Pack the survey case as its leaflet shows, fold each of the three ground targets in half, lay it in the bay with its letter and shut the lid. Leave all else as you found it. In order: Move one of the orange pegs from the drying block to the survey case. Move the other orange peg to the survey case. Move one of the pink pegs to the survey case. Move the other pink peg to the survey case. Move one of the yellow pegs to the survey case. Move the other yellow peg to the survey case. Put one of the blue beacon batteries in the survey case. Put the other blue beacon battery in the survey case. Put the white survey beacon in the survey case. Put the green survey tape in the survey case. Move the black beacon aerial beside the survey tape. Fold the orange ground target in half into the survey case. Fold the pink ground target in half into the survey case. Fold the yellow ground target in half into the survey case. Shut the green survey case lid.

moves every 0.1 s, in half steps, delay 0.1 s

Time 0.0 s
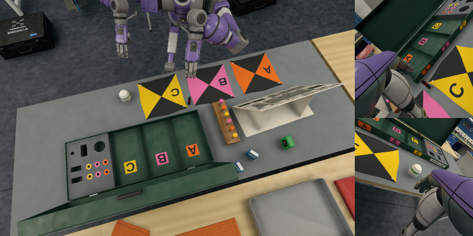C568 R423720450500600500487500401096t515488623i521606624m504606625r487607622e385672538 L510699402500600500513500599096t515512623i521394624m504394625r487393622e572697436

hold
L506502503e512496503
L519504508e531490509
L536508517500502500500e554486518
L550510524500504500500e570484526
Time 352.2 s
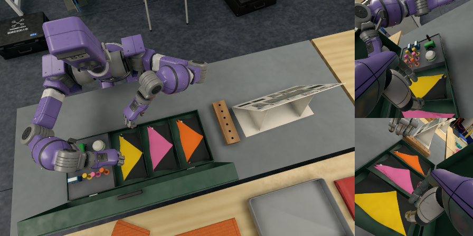C568 R421710289497600499597503525017t515530624i521563625m504563625r487563622e342694312 L450694331499600498576502565036t515479625i521428626m504428625r487427621e517687386

R441478514503502495500 L509446457490470506500
R444482518501506498500 L505450450488470505500
R444488523500508500500e440498515 L503450447488472505500
R445490529502510501500 L503450447488472505500
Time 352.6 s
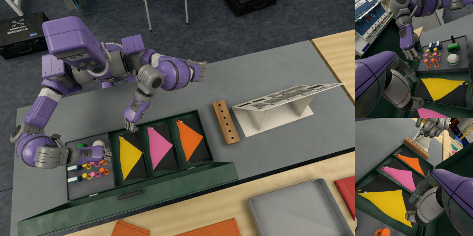C568 R408706293500600499598501522017t515530624i521563625m504563625r487563622e330695314 L452683321496599491560510579036t515479625i521428626m504428625r487427621e515682382

R445492529502510499500 L501450447488470505500e482470481
R445492529500512500500 L502446445486470507500e482466483
R443494529500512500500 L502446443486470507500
R442494531502512501500 L500450444486470507500
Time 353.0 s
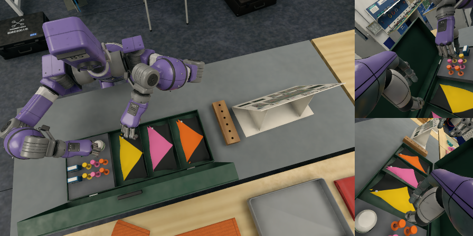C568 R398705299500600499599500515017t515530624i521563625m504563625r487563622e320695318 L452673311495598482544518588036t515479625i521428626m504428625r487427621e512677378

R441496530502512501500 L498452444486470505500
R443496529502512501500 L498450444486470505500
R445496527500512500500 L500452444486470505500
R445496527500510500500 L501454440488470505500
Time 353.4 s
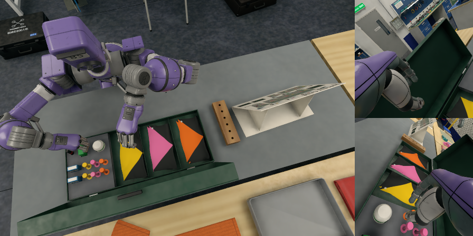C568 R386704305500600500600500506017t515530624i521563625m504563625r487563622e308696325 L452662299495596473523528593036t515479625i521428626m504428625r487427621e506671373

R443496529502510501500 L498460435488470505500
R441494530502512501500 L495470422491470504500e452468469
R442494531502512501500 L495482414494470500500
R443494529500512500500 L496490410494470498500
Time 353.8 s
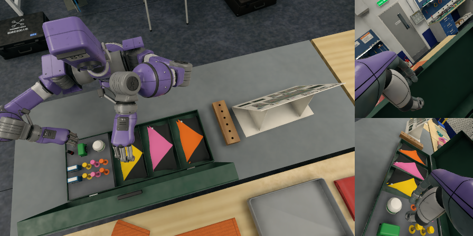C568 R373703312500600500600500496017t515530624i521563625m504563625r487563622e294696336 L452655281500594466499534594036t515479625i521428626m504428625r487427621e494663364

R443496527500512500500 L495494408494472498500
R443496529500512500500 L495498406496472499500
R445496529502512501500 L499502409496474499500
R452496527502510501500 L502510420496482499500
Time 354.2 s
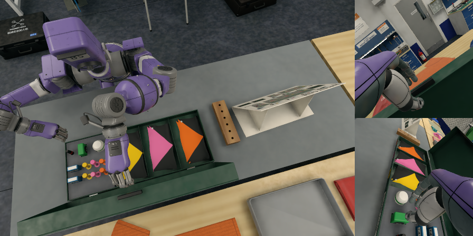C568 R361702317500600500599500487017t515530624i521563625m504563625r487563622e285695349 L452654262507593465481536591036t515479625i521428626m504428625r487427621e478659354

R459498524502508501500 L507520434496488499500
R471498517500506500500 L510520453
R481498510 L510518468
R490500506 L506510483
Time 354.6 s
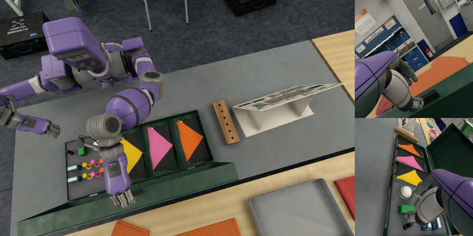C568 R354701321500600500599500483017t515530624i521563625m504563625r487563622e281695357 L453657252509593464476537590036t515479625i521428626m504428625r487427621e471660350

L502504494
hold
hold
L501506498
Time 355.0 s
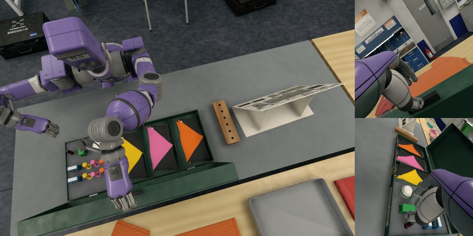C568 R354701322500600500599500483017t515530624i521563625m504563625r487563622e280694358 L454658251510593464476538590036t515479625i521428626m504428625r487427621e470661349

L498514499
L498524501e518506503
L497532503
L498534506
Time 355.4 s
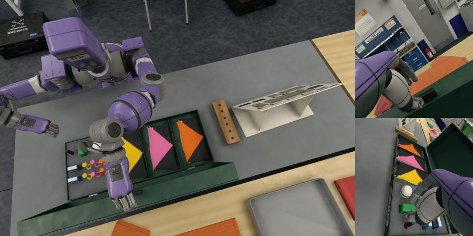C568 R354701321500600500599500483017t515530624i521563625m504563625r487563622e280694358 L453662251510593463476538589036t515479625i521428626m504428625r487427621e473663350

L498534506
L501526504
L501518502
L501508502
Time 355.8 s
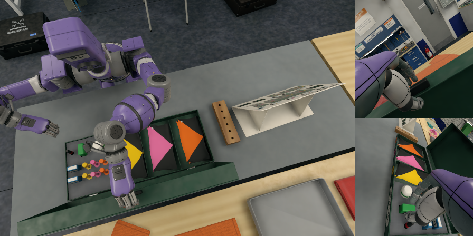C568 R354701321500600500599500483017t515530624i521563625m504563625r487563622e280694358 L453668252510593463476538589036t515479625i521428626m504428625r487427621e477666350

hold
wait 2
L498500499t500494500i500506500m500505500r500505500
hold
L501500498t500498500i500502500m500501500r500505500
